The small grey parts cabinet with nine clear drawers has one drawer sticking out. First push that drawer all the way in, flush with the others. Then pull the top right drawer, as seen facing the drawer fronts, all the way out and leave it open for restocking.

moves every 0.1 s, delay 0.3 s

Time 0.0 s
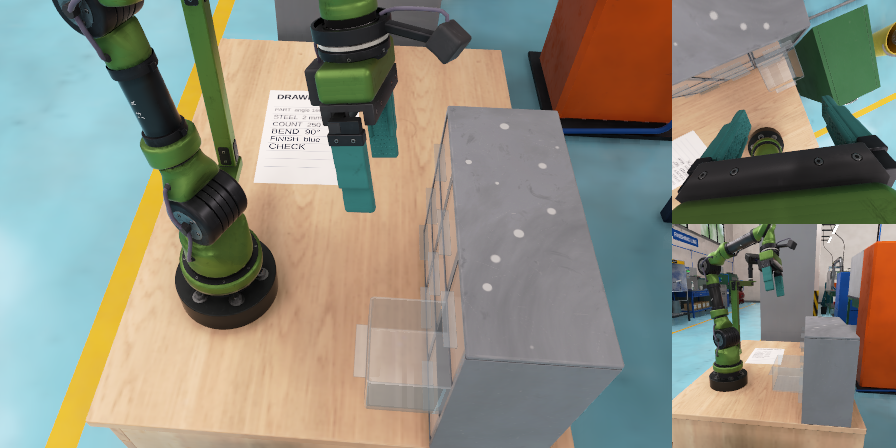C551 R509609349516595472471477407094e434584396

hold
R498506499
R495516497501499499500
R492529493503497499500
R489540491505495498500
R487547490506494498500
R486549489506493497500
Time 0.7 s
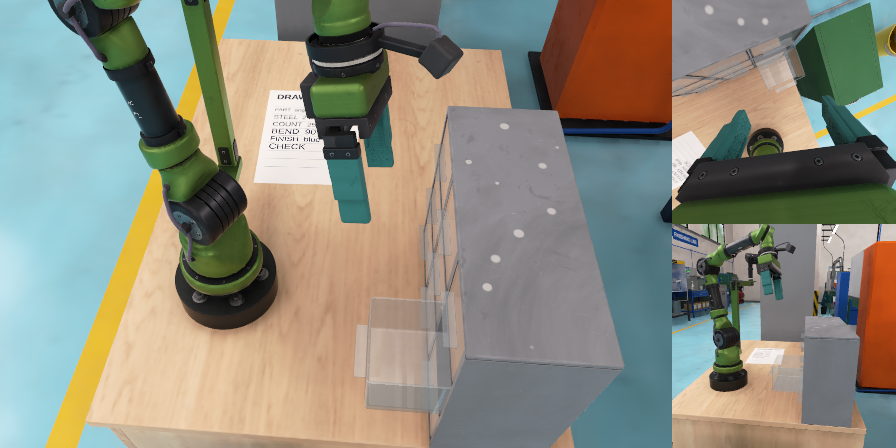C551 R507616348517595474473479406094e432585397

R486549489507492497500
R486549489507492496500
R487550488507493496500
R489550488506494497500
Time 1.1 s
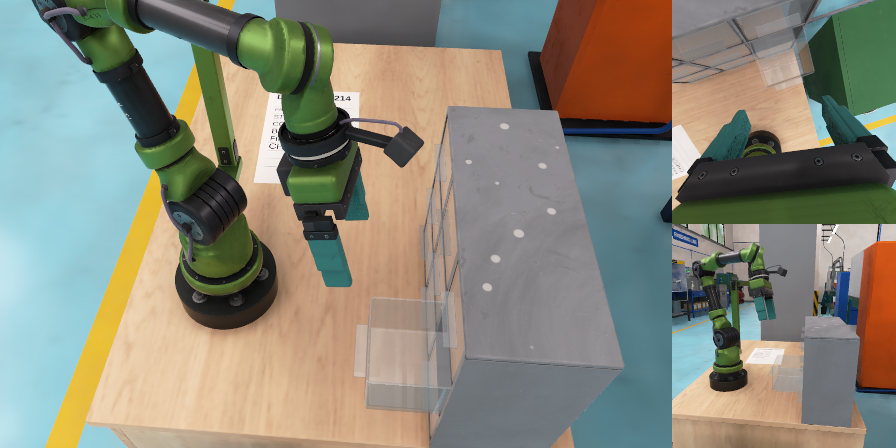C551 R502634344523596484481488403094e427587399

R494548489504495498500e509494485
R501546489502497499500
R510536491501499499500
R519521493
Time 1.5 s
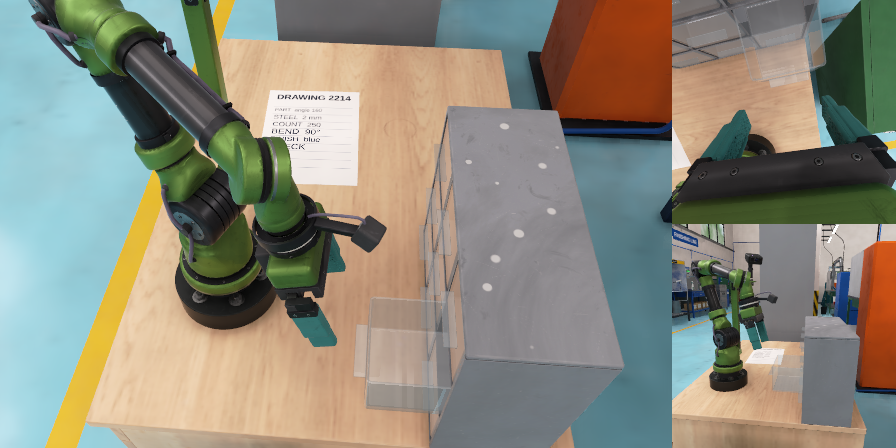C551 R497656339528596496490498400094e426587396

R525509495499500498500
R526503497499500497500
R528500498500500496500
R534500497500500494500
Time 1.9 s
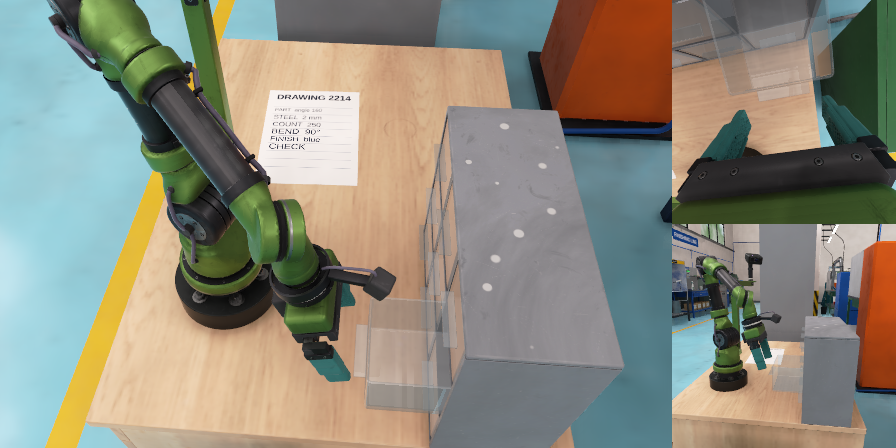C551 R504669335530595498492500400094e437583388

R538500497499500493500
R539500497499500493500
R534500497499500495500
R525500498500500497500
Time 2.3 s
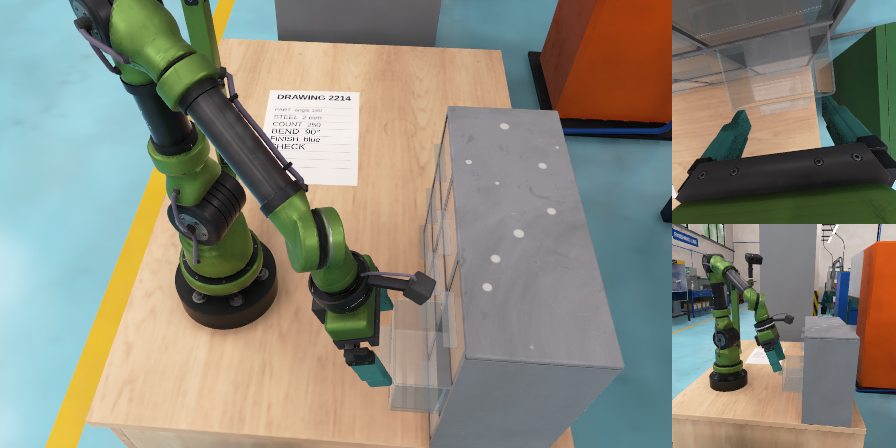C551 R518669334537593497492500400094e446581383

R517500499
R512500499
R507500499
hold
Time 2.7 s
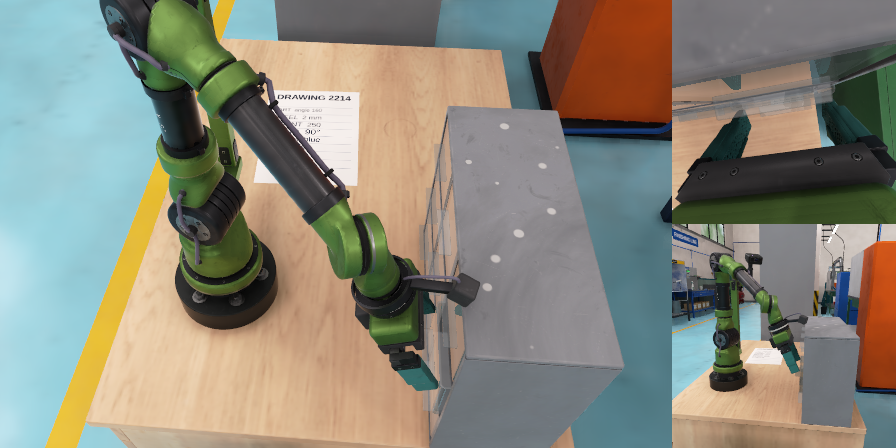C551 R530670333542591497492500400094e454581380

hold
R496491500499500501500
R492480501500500502500
R493471501500500504500
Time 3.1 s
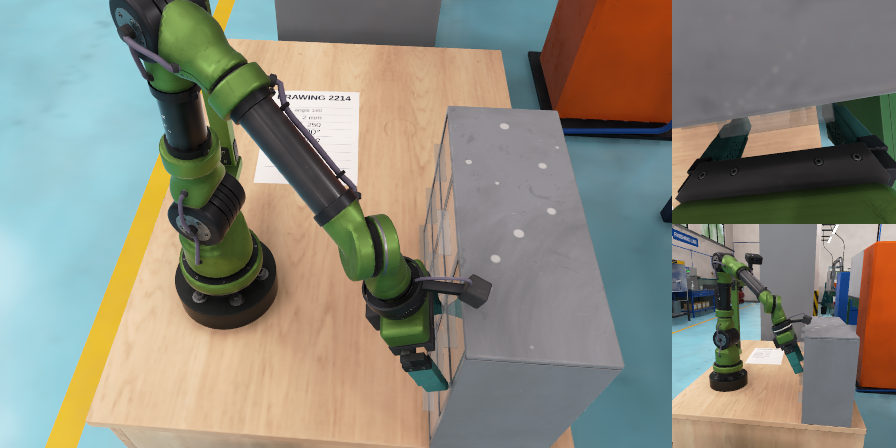C551 R531669333542591497492501400094e455581380

R497466500500500506500
R502471499501500505500
R505482500501500503500
R504492500
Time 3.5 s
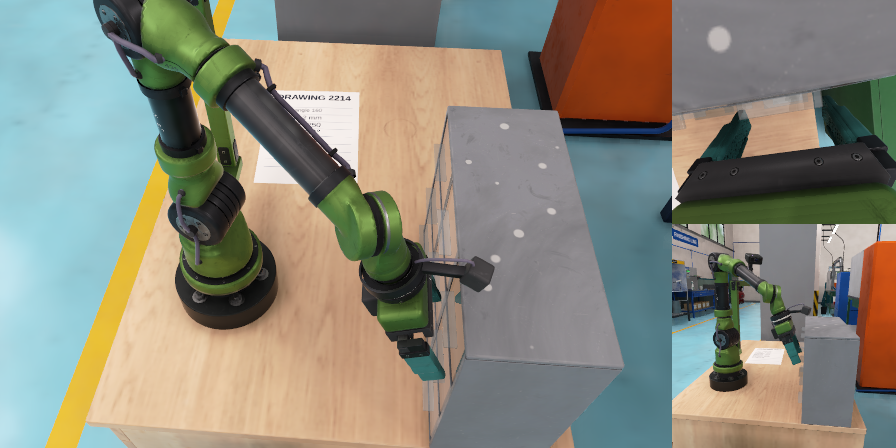C551 R529658333537593497493500400094e450581382

hold
hold
hold
R500500500500500500460
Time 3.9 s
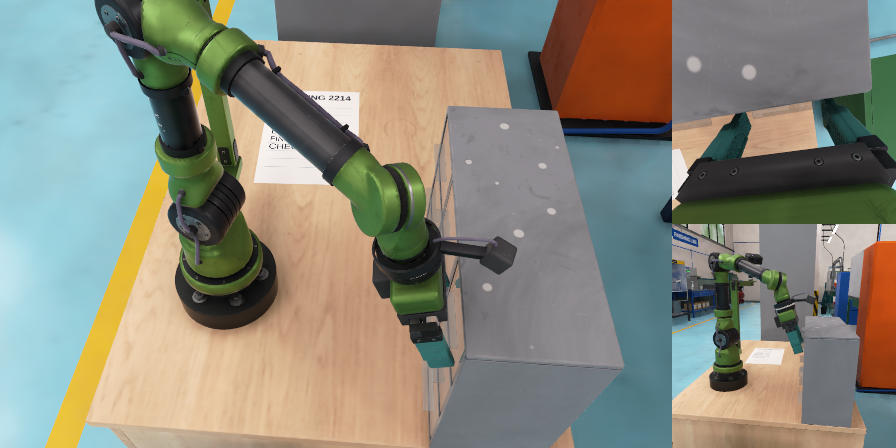C551 R530653333534594498493500400094e451581382

R500500500500500500460
R500500500500500500460
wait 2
R500500500500500500460
R500500500500500500490
R500500500500500500490
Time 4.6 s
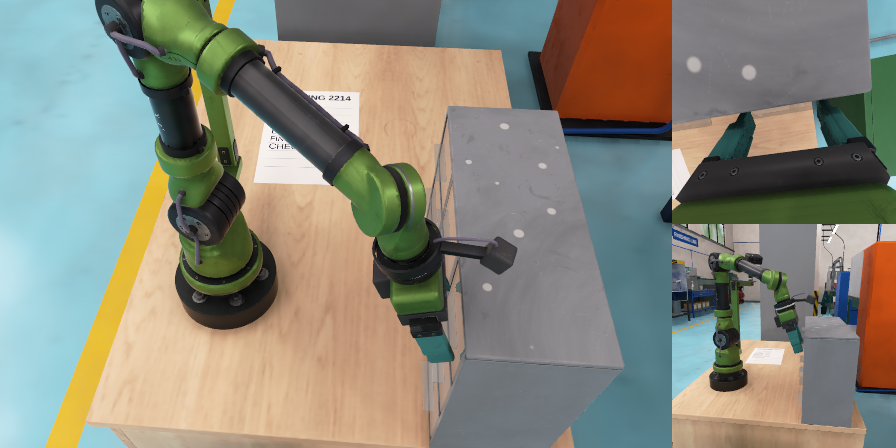C551 R530653333534594498493500400076e451581382

R496500501500500500490
R488500501
R478500502
R470500502
R465500503
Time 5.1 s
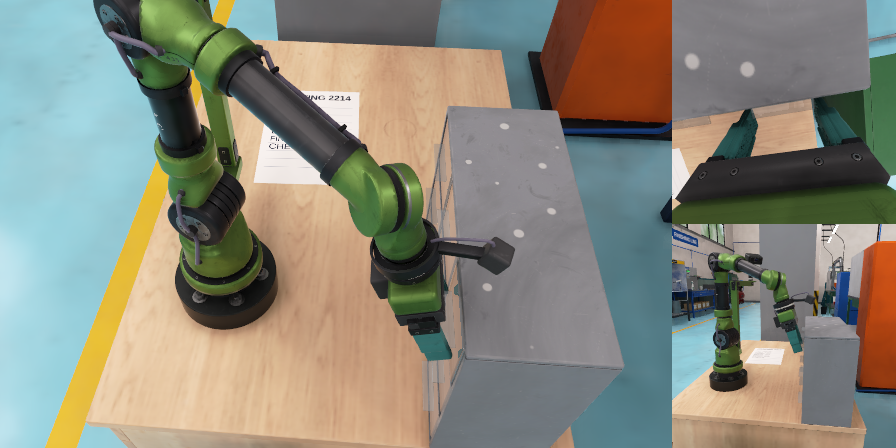C551 R529653333534594498493500400075e451581382

R463500503
R464500503
R466500503e471508511
R471500502
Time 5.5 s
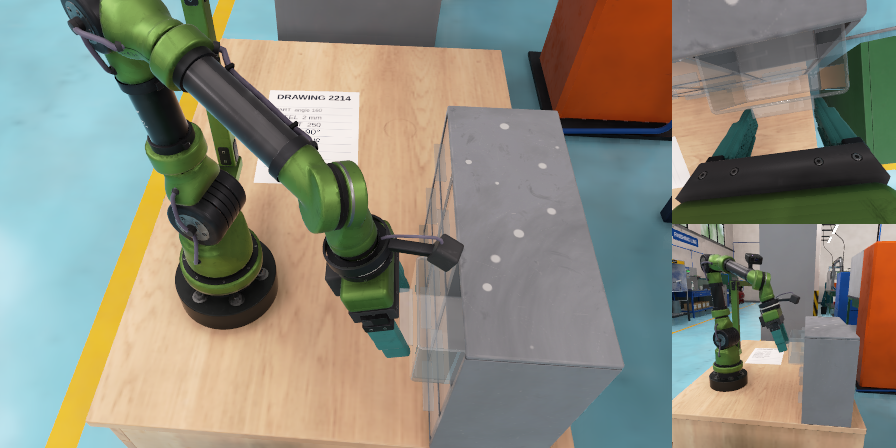C551 R516653334534594498493500400075e441582385

R479500502
R485500501
R489500501
R493500500
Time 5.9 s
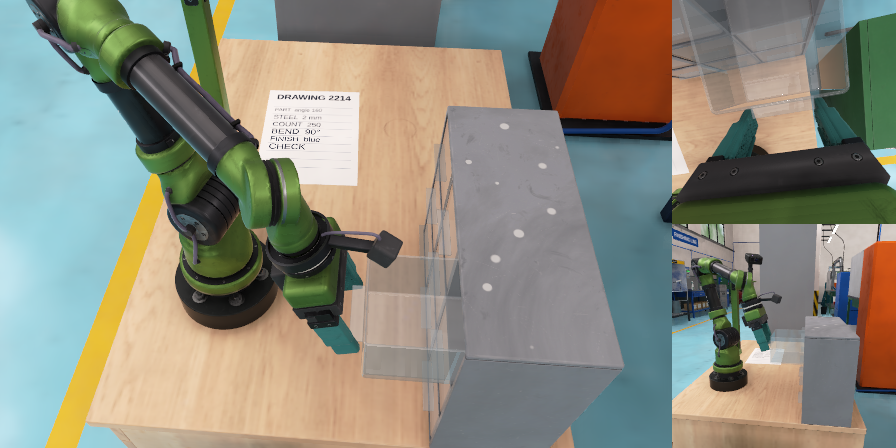C551 R501653335534594498493500400075e428585391

hold
hold
R497500500500500500519
hold
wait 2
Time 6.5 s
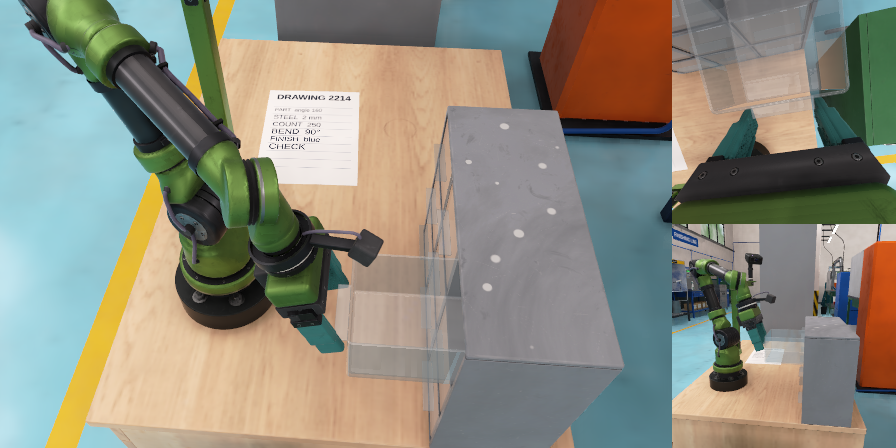C551 R499653335534594498493500400075e426586392

hold
hold
R496497501500500501500
R489493501
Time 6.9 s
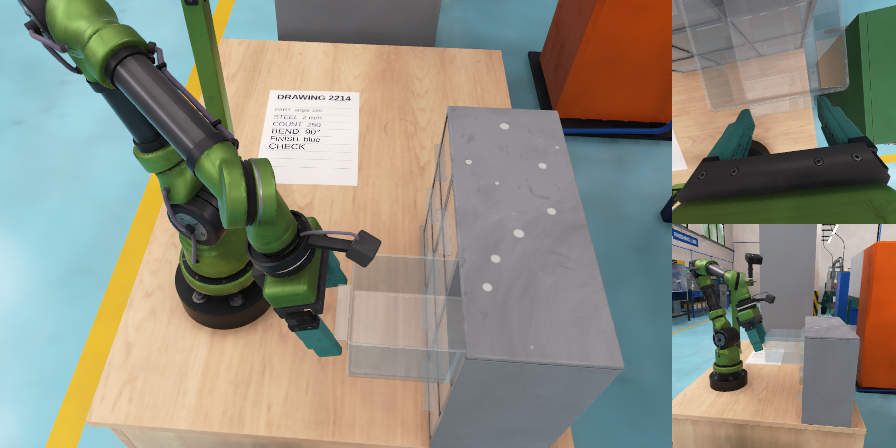C551 R498653335535594498493500400094e426586392

R483484501500500502500
R480473501500500503500
R482464501500500504500
R486461501501500504500
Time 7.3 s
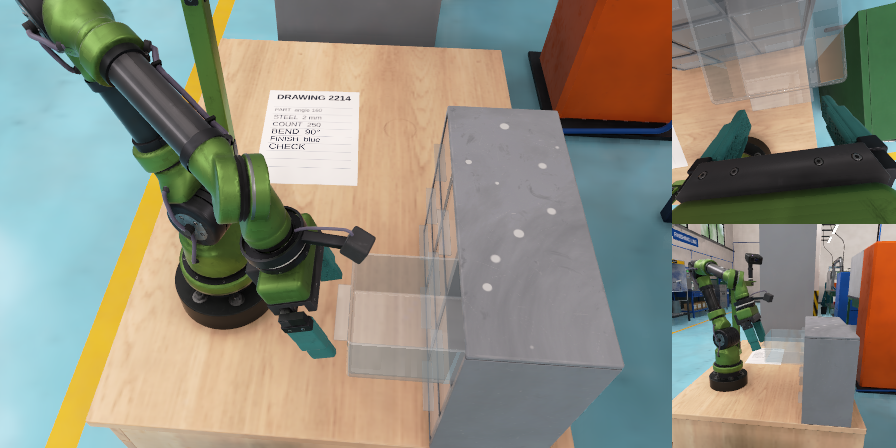C551 R496652335534594497493500400094e424587393

R490466501501500503500
R495475501500500502500e500500497
R498484500
hold
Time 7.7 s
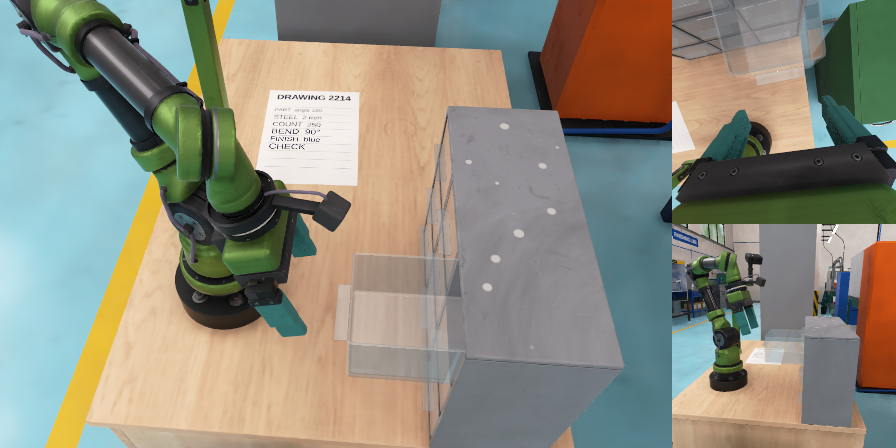C551 R488638336529596498492500400094e421589396

hold
hold
R500500500
hold
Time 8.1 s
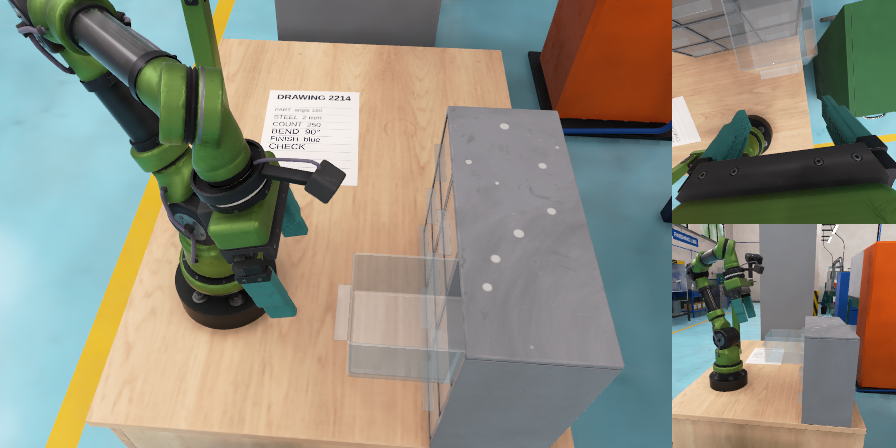C551 R487630336528596498492500400094e421589396

hold
hold
hold
hold
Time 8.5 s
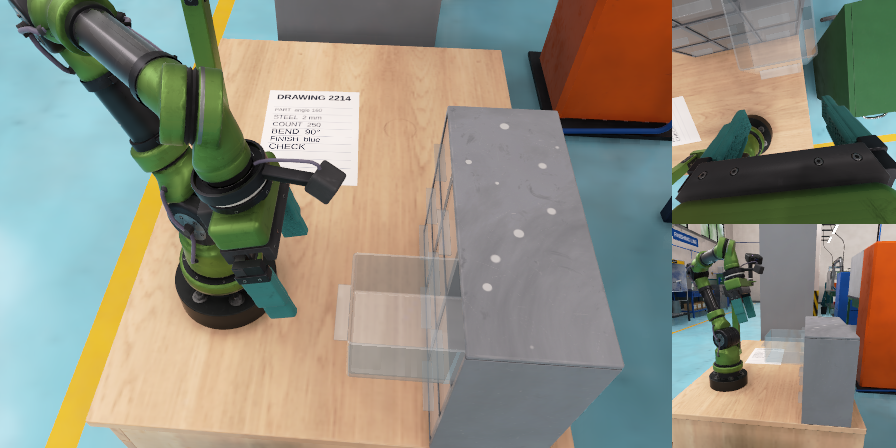C551 R487630336528596498492500400094e421589396

hold
hold
hold
hold
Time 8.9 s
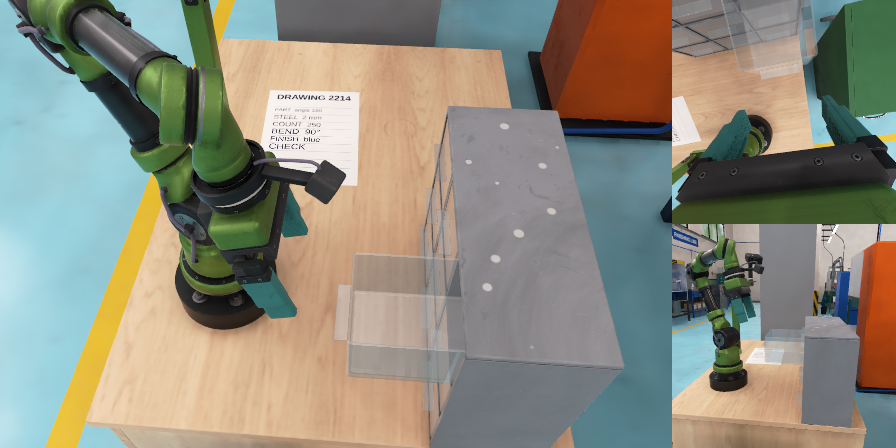C551 R487630336528596498492500400094e421589396

done
